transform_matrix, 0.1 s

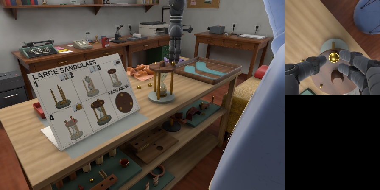R 601 -229 229, 0 0 -100, -66 75 0, 25, tips 0 -24 177, 15 23 178, -15 23 178. Base. Camera 25 578 493, 63 -64 -44, -71 -70 -1
matrix: -0.755 -0.656 0.003 0.601 -0.656 0.755 0.001 -0.229 -0.002 -0.001 -1.000 0.229; gripper: 0.025; thumb: 0.000 -0.024 0.177; index: 0.015 0.023 0.178; middle: -0.015 0.023 0.178
base: 0.000 0.000 0.000

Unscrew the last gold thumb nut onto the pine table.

matrix: -0.954 -0.299 0.002 0.600 -0.299 0.954 0.002 -0.231 -0.002 0.001 -1.000 0.229
